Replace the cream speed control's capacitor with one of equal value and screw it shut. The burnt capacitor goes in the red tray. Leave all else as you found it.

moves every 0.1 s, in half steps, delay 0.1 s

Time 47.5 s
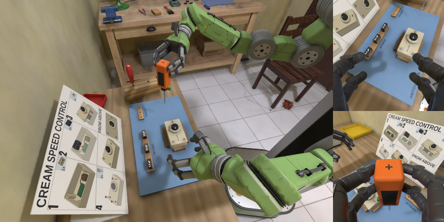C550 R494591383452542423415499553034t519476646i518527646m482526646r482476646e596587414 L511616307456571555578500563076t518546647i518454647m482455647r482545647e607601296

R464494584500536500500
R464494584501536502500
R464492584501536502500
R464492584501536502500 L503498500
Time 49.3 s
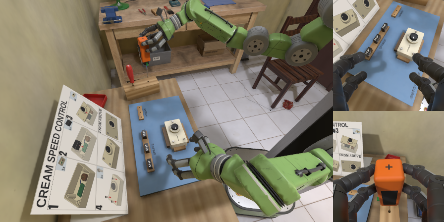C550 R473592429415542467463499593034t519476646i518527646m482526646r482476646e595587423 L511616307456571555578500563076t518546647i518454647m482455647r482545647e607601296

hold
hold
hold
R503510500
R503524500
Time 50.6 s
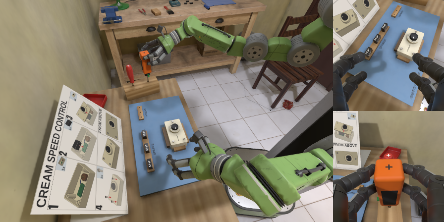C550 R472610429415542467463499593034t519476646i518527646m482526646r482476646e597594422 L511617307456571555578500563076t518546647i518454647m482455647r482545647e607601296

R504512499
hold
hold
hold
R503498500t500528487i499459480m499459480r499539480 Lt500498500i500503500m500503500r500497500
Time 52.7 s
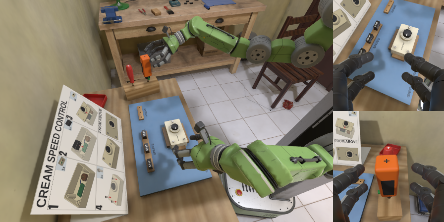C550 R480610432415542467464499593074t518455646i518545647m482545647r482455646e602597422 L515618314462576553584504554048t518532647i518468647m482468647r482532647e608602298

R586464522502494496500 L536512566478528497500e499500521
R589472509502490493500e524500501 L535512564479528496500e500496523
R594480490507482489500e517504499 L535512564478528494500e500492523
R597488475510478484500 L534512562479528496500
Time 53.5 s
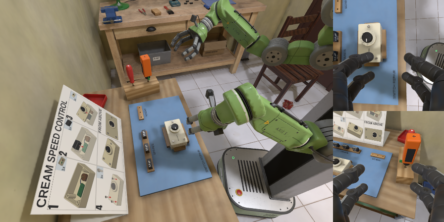C550 R515602430428555457447497585074t518455646i518545647m482546647r482455646e620598419 L529624338482590539597511519048t518532647i518468647m482468647r482532647e609600307

R551496480505484491500e509500498 L516506530489514499500
R554498481504484489500e509504498 L519506531489514499500
R554496481506486488500e508502497 L520504532490514497500
R554496481507486489500e508502497 L519504531490514497500
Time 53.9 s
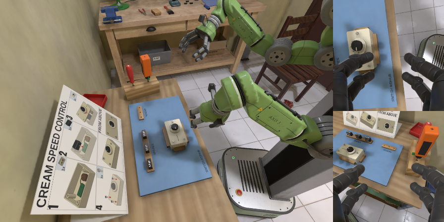C550 R526602426437561453439498579074t518455646i518545647m482546647r482455646e623598418 L532625345487594533599511508048t518532647i518468647m482468647r482532647e609600310

R552496479505484491500e508502497 L519506531489514499500
R552496479505484491500e508500497 L519506531489514499500
R551494480504486489500e508498497 L519504531489512499500
R548496483504486489500e508496497 L520506535489514499500
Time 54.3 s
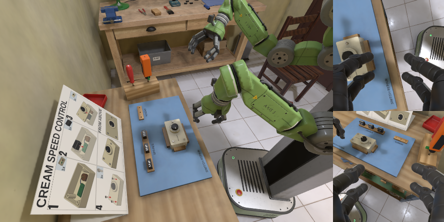C550 R537601422446567450431498573074t518455646i518545647m482546647r482455646e625599417 L536627352491596526599510497048t518532647i518468647m482468647r482532647e608599313

R531498488 L526508546486520498500
L532512557482524496500
R503498498502498499500 L537512563479526496500
L538512564478528497500
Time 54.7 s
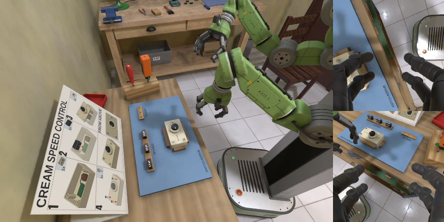C550 R542601420451570449428500569074t518455646i518545647m482546647r482455646e627598416 L542629362496599515598507481048t518532647i518468647m482468647r482532647e608597318

L538512564480528498500
L534512560480524498500
L522506538489516499500
hold
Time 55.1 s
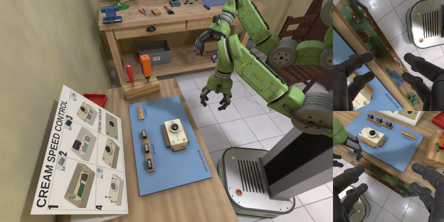C550 R542601420451571449428500569074t518455646i518545647m482546647r482455646e627598416 L549632375500600500593500462048t518532647i518468647m482468647r482532647e606594327

L503500498
hold
L502498496500500500500
L502498499
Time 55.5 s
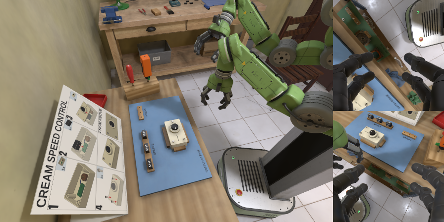C550 R542601420451571449428500569074t518455646i518545647m482546647r482455646e627598416 L550632375500600500592500461048t518532647i518468647m482468647r482532647e606594328

hold
R503500498
hold
hold
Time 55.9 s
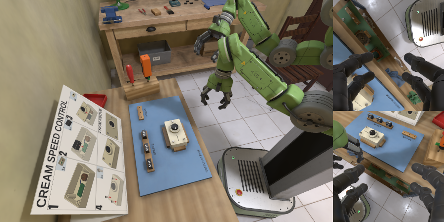C550 R542601420451571449428500569074t518455646i518545647m482546647r482455646e627598416 L550632375500600500592500461048t518532647i518468647m482468647r482532647e606593329

hold
B501498503
B506492512
B512484525
B519476538
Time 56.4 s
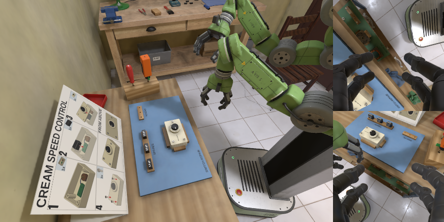C550 R541601419452571448427499568074t518455646i518545647m482546647r482455646e625598417 L549632374500600500593500463048t518532647i518468647m482468647r482532647e606593329

B525468550
B531462560
B534457568
B537454573
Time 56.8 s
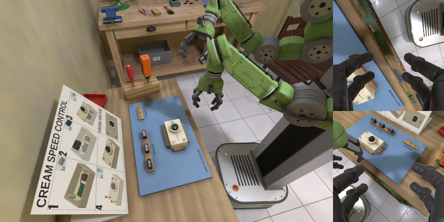C550 R524601416459571442418499557074t518455646i518545647m482546647r482455646e608598425 L538632373500600500597500476048t518532647i518468647m482468647r482532647e601593336

B539453577
B540453577
B538454575
B536456571
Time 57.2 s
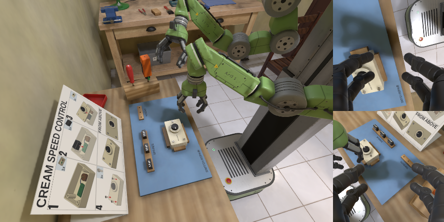C550 R498601406473571434407500537074t518455646i518545647m482546647r482455646e578598432 L521632367500600499600500498048t518532647i518468647m482468647r482532647e591593344

B532460564
B528465555
B522472544
B515480532
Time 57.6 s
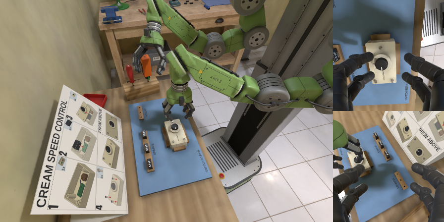C550 R477601392487571430402500519074t518455646i518545647m482546647r482455646e552598434 L508632358500600499599500517048t518532647i518468647m482468647r482532647e581593349

B508488518
hold
hold
hold
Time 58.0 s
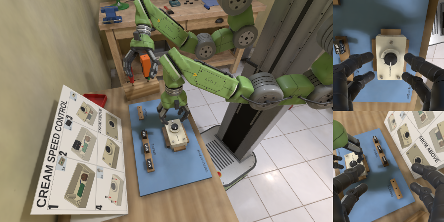C550 R471601386491571430401500513074t518455646i518545647m482546647r482455646e543598433 L504632355500600500597500523048t518532647i518468647m482468647r482532647e578593351

hold
hold
hold
hold
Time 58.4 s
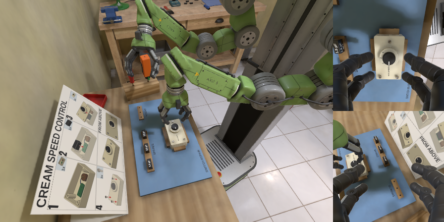C550 R472601386491571430401500513074t518455646i518545647m482546647r482455646e543598433 L505632355500600500597500523048t518532647i518468647m482468647r482532647e578593351

hold
hold
L506514495
L507532492e509516498
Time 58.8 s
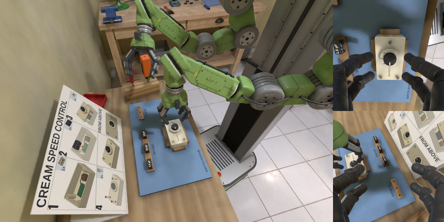C550 R472601386491571430401500513074t518455646i518545647m482546647r482455646e543598433 L504632355500600500597500523048t518532647i518468647m482468647r482532647e578593351

L508540491500498500500e513516494
L508538491e512518496
L508534494
L506530495
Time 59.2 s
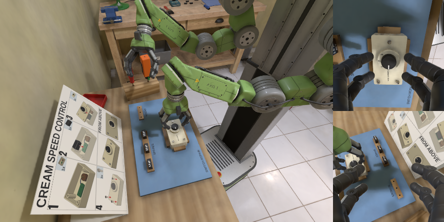C550 R472601386491571430401500513074t518455646i518545647m482546647r482455646e543598433 L506640353500600500597500524048t518532647i518468647m482468647r482532647e580597350

L503528498
L504528499
L503514500
L503504500
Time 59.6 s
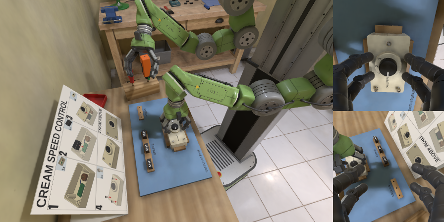C550 R472601386491571430401500513074t518455646i518545647m482546647r482455646e543598433 L506645353500600500597500524048t518532647i518468647m482468647r482532647e581601350

hold
hold
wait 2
L502500496
hold
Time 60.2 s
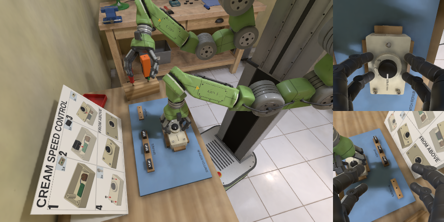C550 R472601386491571430401500513074t518455646i518545647m482546647r482455646e543598433 L506647353500600500597500524048t518532647i518468647m482468647r482532647e581601350

L503498498
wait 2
Lt500497500i500503500m500503500r500497500
Lt500495500i500505500m500505500r500495500
Lt500495500m500505500r500495500
